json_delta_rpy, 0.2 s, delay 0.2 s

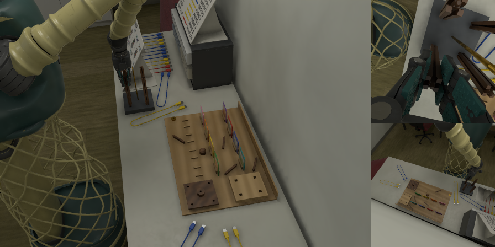R 448 111 1009, -1 -1 -100, 100 -9 -1, 17. Base. Camera 367 -1327 2068, 17 70 -70, 96 -29 -5

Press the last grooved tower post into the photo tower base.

{"arm": {"position": {"x": 0.2, "y": 0.4, "z": -0.3}, "grip": 0.00}}
